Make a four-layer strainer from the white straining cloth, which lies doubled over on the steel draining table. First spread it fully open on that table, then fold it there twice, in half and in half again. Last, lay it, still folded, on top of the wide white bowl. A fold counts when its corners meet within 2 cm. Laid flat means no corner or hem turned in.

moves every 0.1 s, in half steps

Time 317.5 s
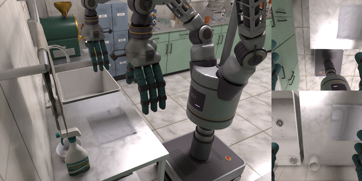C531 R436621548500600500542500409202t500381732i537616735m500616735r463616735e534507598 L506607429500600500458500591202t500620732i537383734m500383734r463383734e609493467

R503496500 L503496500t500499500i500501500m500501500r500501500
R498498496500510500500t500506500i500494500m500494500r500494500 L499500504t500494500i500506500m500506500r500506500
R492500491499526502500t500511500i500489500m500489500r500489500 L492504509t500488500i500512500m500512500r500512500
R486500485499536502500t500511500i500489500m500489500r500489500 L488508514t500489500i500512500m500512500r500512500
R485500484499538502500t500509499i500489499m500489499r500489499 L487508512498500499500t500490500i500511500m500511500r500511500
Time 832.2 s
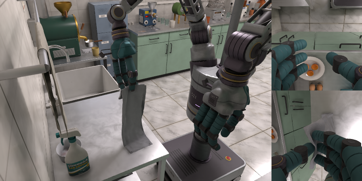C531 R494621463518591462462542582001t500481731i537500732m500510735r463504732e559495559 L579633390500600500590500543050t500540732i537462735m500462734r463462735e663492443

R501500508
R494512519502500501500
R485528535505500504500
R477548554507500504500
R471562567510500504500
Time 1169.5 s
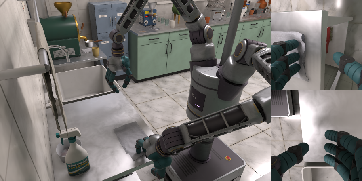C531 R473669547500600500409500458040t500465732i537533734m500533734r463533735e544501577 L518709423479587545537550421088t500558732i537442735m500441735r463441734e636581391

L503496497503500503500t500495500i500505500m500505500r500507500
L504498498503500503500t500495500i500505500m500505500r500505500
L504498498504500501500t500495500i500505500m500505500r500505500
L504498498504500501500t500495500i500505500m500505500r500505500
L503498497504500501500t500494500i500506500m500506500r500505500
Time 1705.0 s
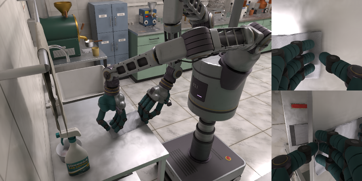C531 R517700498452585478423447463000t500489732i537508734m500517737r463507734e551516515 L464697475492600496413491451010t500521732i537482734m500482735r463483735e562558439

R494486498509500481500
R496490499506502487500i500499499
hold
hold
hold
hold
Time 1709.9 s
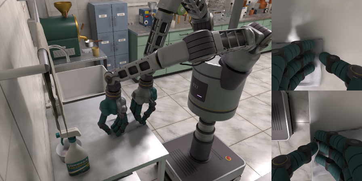C531 R512698494494600497410493458000t500489732i537507733m500517737r463507734e556508517 L466701471492600496413491451010t500521732i537483734m500483734r463483734e564560436

Lr500498501
hold
R502498501
Li500499500
hold
hold
Li500499501m500498501
hold
hold
Lr500497501
Lm500497501
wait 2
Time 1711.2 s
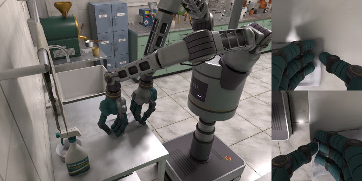C531 R512698494493600498410493458000t500489732i537507733m500517737r463507734e557508516 L466701471492600496413491451010t500521732i537482734m500482734r463482735e564560436

Li500499500r500498501
hold
hold
hold
Li500499500
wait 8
Lm500498501
hold
hold
Lm500498502
Li500500501
hold
Lr500499501
Lm500498501
hold
hold
hold
Li500499500
hold
hold
Li500500499
Lm500497500
hold
hold
Li500500501
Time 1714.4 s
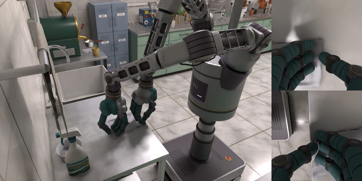C531 R512698494493600498410493458000t500489732i537507733m500517737r463507734e557508516 L466701471492600496413491451010t500521732i537482734m500482734r463482735e564560436

hold
Lm500498501
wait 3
Lr500498500
hold
hold
Li500499500m500499502
hold
hold
Lm500498501
Lr500499501
hold
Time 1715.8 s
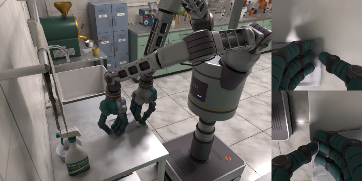C531 R512698494493600498410493458000t500489732i537507733m500517737r463507734e557508516 L466701471492600496413491451010t500521732i537482735m500483735r463482734e564560436

hold
hold
hold
hold
Lm500497501
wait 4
R503494503495500509500
R505488504491500516500
R509486505490500521500 Lm500498501
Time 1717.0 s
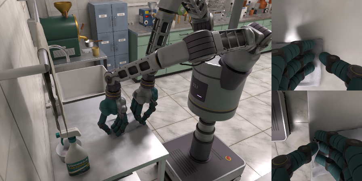C531 R512697494488599495410486458000t500489732i537507733m500517737r463507734e557506518 L466701471492600496413491451010t500521732i537482735m500482735r463482735e564560436

R506486505489500522500
R507490504489500522500
R505492504489500522500
R505496504490500523500
R505498504489500525500
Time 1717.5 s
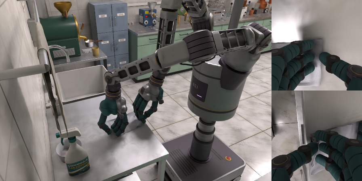C531 R512695495467593485416464460000t500489732i537507733m500517737r463507734e555504522 L466701471492600496413491451010t500521732i537482735m500482735r463482735e564561436

R506500502488500526500 Lr500499501
R506502502486498528500
R506502502486498528500 Lm500497500
R505502504485500527500
R503502503487500524500
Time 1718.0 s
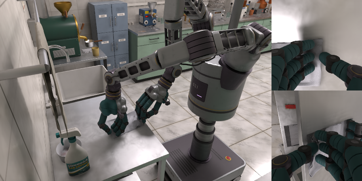C531 R512695495446580475428440466000t500489732i537507733m500517737r463507734e552514515 L466701471492600496413491451011t500521732i537482735m500482734r463482735e564561436

R503502503491500519500 Lm500498501
R503502500494500513500
R503502503496500507500 Lm500499501
R502504504498500506500
R500506503 Lm500499501
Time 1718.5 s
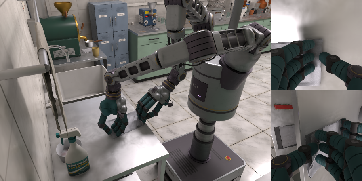C531 R512696495437572471435431469000t500489732i537507733m500517737r463507734e553523509 L466701471492600496413491451011t500521732i537482735m500482734r463482735e564561436

R502508501497500503500
R502510501
R500510503499500502500 Lm500499501r500498500
R500510503
hold
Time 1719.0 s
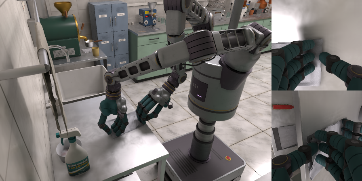C531 R512699495436571470436430470000t500490732i537507733m500517737r463507734e552528507 L466701471492600496413491451010t500521732i537482734m500482734r463482734e564561436

R502500501
hold
hold
Lr500499501
hold
hold
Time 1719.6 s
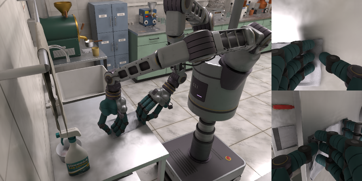C531 R512699495436571470436430470000t500490732i537507733m500517737r463507734e552528507 L466701471492600496413491451010t500521732i537482734m500482734r463482734e564561436

hold
hold
hold
Li500499500
hold
hold
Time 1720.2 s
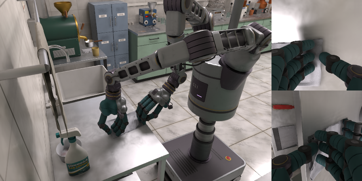C531 R512699495436571470436430470000t500490732i537507733m500517737r463507734e552528507 L466701471492600496413491451010t500521732i537482735m500482735r463482735e564561436

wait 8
Lr500498501
hold
Li500500501m500499502
hold
hold
hold
R502500501 Lm500498501
Lr500499501
R499502502 Lm500498500
R499502502 L502502501
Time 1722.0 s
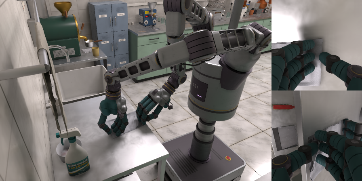C531 R512700495436571470436429470000t500490732i537507733m500517737r463507734e552529506 L466701471492600496413491451010t500521732i537482735m500483735r463482735e564560436

R500502503
R502500501 Li500499499
R502502501 Lm500498500
Lr500499500
R500502503
L503500503i500500501
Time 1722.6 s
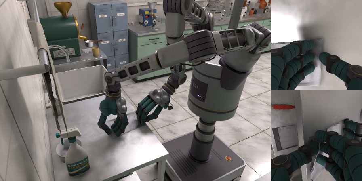C531 R512701495436571470436429470000t500491731i537507733m500518737r463507734e552530506 L466701471492600496413491451010t500521732i537482734m500482734r463482735e564561436

hold
hold
Lm500499501
hold
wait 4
L500500500i500500499
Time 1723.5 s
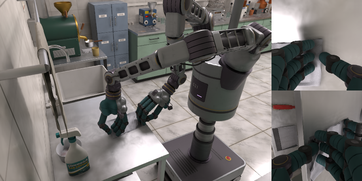C531 R512701495436571470436429470000t500491731i537507733m500518737r463507734e552530506 L466701471492600496413491451010t500521732i537482735m500482734r463482735e564560436

L496500499r500498500
L494500498m500499501
L496500499
L496500499i500500501r500499501
L494500498
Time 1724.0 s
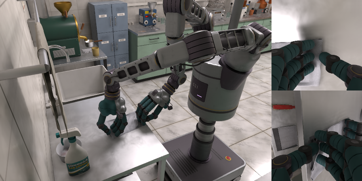C531 R512701495436571470436429470000t500491731i537507733m500518737r463507734e552530506 L464701470492600496413491451011t500521732i537482734m500482735r463481734e563561436

L494502498r500500501
L496502499
R503500503 Lr500501500
L499502502m500501500
hold
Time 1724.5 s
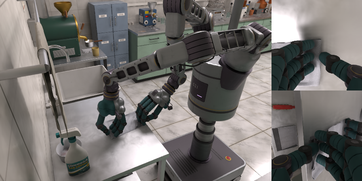C531 R512701495436571470436429470000t500491731i537507733m500518737r463507734e552530506 L463700470492600496413491451011t500521732i537482735m500481735r463481735e563562437

Lr500501500
hold
hold
Lm500501499r500501499
Lm500502499
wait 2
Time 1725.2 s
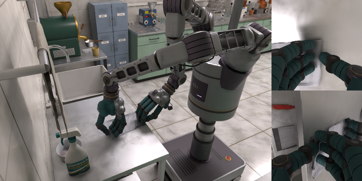C531 R512701495436571470436429470000t500491731i537507733m500518737r463507734e552530506 L463701470492600496413491451010t500521732i537482735m500482734r463483734e563562437

hold
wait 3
Lr500500501
Li500500499
hold
hold
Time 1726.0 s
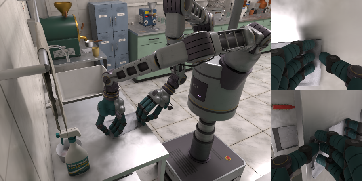C531 R512701495436571470436429470000t500491731i537507733m500518737r463507734e552530506 L463701470492600496413491451010t500521732i537482734m500483734r463483735e563562437

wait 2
Li500500501m500500501r500499501
hold
L499500502r500499500
L496500499r500499500
L494500498
L493502496
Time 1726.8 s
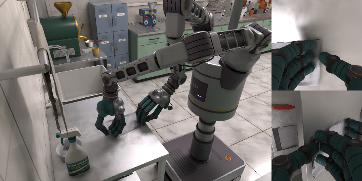C531 R512701495436571470436429470000t500491731i537507733m500518737r463507734e552530506 L462701469492600496413491451010t500521732i537482735m500482735r463482735e563562437

L490502496
L488500495
hold
Lm500500499
hold
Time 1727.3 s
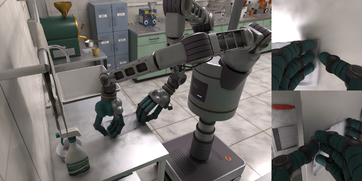C531 R512701495436571470436429470000t500491731i537507733m500518737r463507734e552530506 L461701468492600496413492451010t500521732i537482735m500482735r463482735e562563438

hold
Lr500501500
hold
Lm500501500
Li500500499
hold
hold
hold
Li500500501m500500501
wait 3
Lr500500499
hold
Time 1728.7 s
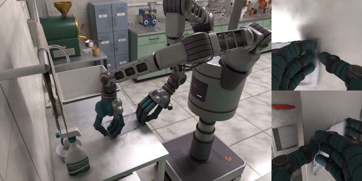C531 R512701495436571470436429470000t500492731i537507733m500518737r463507734e552530506 L461701468492600496413491451010t500521732i537482735m500483735r463482735e562563438

hold
hold
Lr500500501
hold
Lm500499500
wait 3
Li500500499
L499500502
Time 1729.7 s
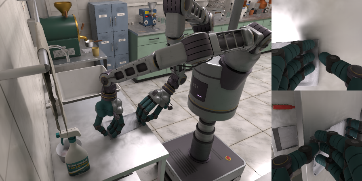C531 R512701495436571470436429470000t500492731i537507733m500518737r463507734e552530506 L461701468492600496413491451010t500521732i537483734m500482734r463482735e562563438

L497500500
L496500499i500499500
L496500499i500500501
L496500499
L494500500m500501500
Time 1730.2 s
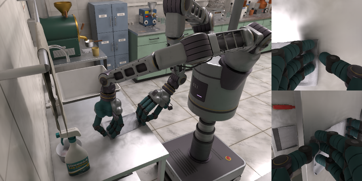C531 R512701495436571470436429470000t500492731i537507733m500518737r463507734e552530506 L459701467492600496413491451011t500521732i537482735m500481735r463482735e562564438

L493500499
L494500498
L496500499
Lm500501500
hold
hold
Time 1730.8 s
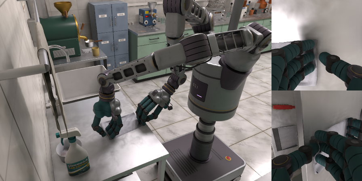C531 R512701495436571470436429470000t500492731i537507733m500518737r463507734e552530506 L458701467492600496413491451011t500521732i537482735m500482735r463482735e561565439

hold
Lr500500499
Lm500502499
Li500500499
Lm500502500
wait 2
Li500500501r500500501
hold
Lm500501500r500501501
Lm500501500
Lm500499500
Lm500499500
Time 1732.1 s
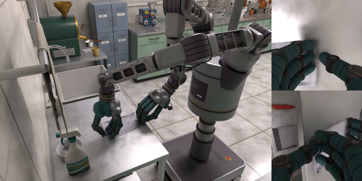C531 R512701495436571470436429470000t500492731i537507733m500518737r463507734e552530506 L458701467492600496413491451010t500521732i537483735m500483735r463483735e561564439

Li500499500
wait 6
Lr500500499
hold
hold
Lr500499500
hold
hold
hold
Lr500500501
hold
hold
R500494503
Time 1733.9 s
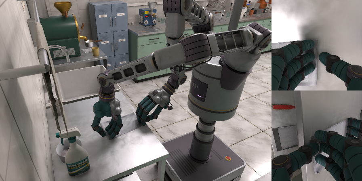C531 R512701495436571470436429470000t500492731i537507733m500518737r463507734e552530506 L458701467492600496413491451010t500521732i537482735m500482734r463482735e561564439

R499490502
R497486500t500501499i500503501m500491496r500502500
R497484500501500498500t500497500m500492497r500503501
R502486501503500497500t500489501i500510501m500499497r500510501
R503490503502500494500t500494501i500504501m500495498r500504501
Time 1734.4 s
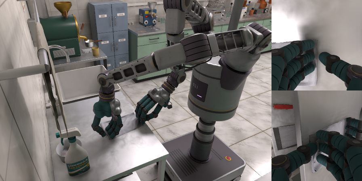C531 R512698495437572471435431469002t500485732i537513734m500515735r463513734e552526508 L458701467492600496413491451010t500521732i537482735m500482734r463482735e561564439

R507492504t500490501i500508501m500502498r500507500
R507492504501500496500t500496500i500503500m500501499r500502500 Li500501500
R509494505502500494500t500492500i500508500m500507500r500508500
R509494505t500498500i500502500m500503501r500503500
R512494508503500497500t500494500i500507500m500507500r500507500
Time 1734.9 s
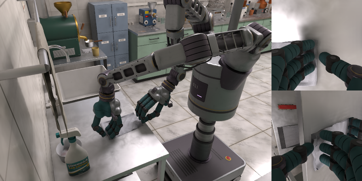C531 R514697495440575472432434468014t500477732i537520734m500520735r463520735e552522510 L458701467492600496413491451010t500521732i537483734m500482734r463482735e561564439

R513494506503500497500t500498500i500502500m500503500r500502500 Li500499500m500500501
R512492508502500494500t500493500i500508500m500508500r500507500
R513492509504500490500t500498500i500502500m500502500r500502500
R515490510505500488500t500493500i500507500m500507500r500507500
R513486509506500487500t500498500i500502500m500502500r500502500
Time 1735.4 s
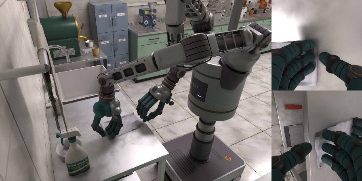C531 R518696497446580475428440466028t500471732i537527734m500527734r463527734e553517513 L458701467492600496413491451009t500521732i537482734m500483735r463482735e561564439

R513482509507500485500t500492500i500507500m500507500r500507500
R510478506507500485500t500492500i500507500m500507500r500507500 Lm500499500
R507484504505500488500r500507500
Lr500499500
hold
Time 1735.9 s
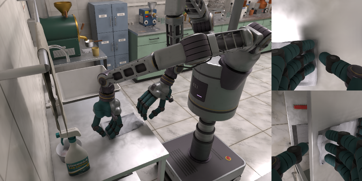C531 R520693498453586478423449463044t500463732i537534734m500534735r463535735e554508519 L458701467492600496413491451010t500521732i537482734m500483735r463482735e561564439

hold
R490492496505500491500t500498500i500503500m500502500r500502500
R479488490510500482500t500492500i500508500m500508500r500508500 Lm500499500
R474486488513500476500t500487500i500513500m500513500r500513500
R476488487510502477500t500483500i500517500m500517500r500517500
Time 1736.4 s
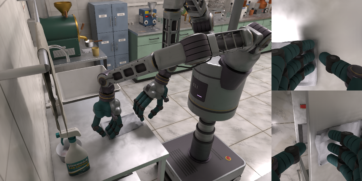C531 R516693496464592484417461460062t500454732i537544735m500544735r463544735e555502523 L458701467492600496413491451010t500521732i537482734m500482734r463482734e561564439

R476488487508502478500t500486500i500514500m500514500r500514500
R479492490509500481500
R479494490509500484500 Lm500499501
R481496491507500485500
R481496491506500487500
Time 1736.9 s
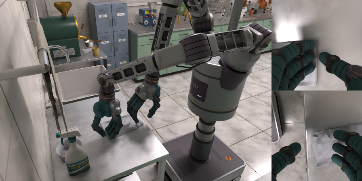C531 R511692493481598491412479458084t500443732i537555734m500555735r463555735e559501521 L458701467492600496413491451010t500521732i537482734m500482735r463482734e561564439

R481496494508500488500
R481502494506500490500 Lm500498500
R484508494506500490500
R484516497505500491500
R487518497504500493500
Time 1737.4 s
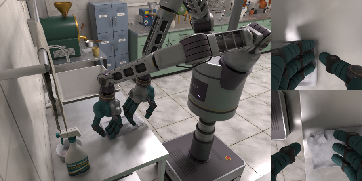C531 R506694492492600497410492457084t500443732i537555734m500555735r463555735e560507515 L458701466492600496413491451011t500521732i537482734m500482734r463482734e561564439

R493516499 Lm500499501r500500501
R499514502
R502514501499500502500
R502514501
R500514503 Lr500500499
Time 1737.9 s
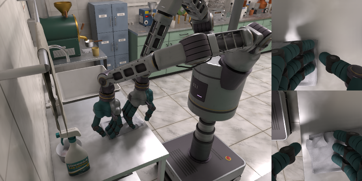C531 R506699491493600498410493457084t500443732i537555734m500555735r463555735e557512513 L458701466492600496413491451010t500521732i537482734m500482735r463483735e561564439

R500512503
R500506503 Lr500499500
R502500501
hold
hold
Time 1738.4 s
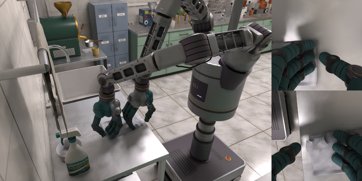C531 R506701491493600498410493457084t500443732i537555734m500555735r463555735e556513513 L458701466492600496413491451010t500521732i537482734m500482735r463482734e561564439

hold
hold
R509496502
R519496503
R523498504
R521498503
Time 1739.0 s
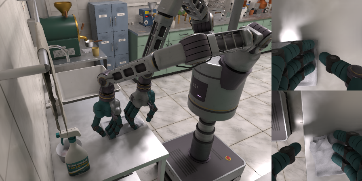C531 R509701492493600498410493457084t500443732i537555734m500555735r463555735e557512513 L458701466492600496413491451010t500521732i537482734m500482735r463482734e561564439

R520498504
R521496503 Lm500499501
R521496503
R521498503
R520498504
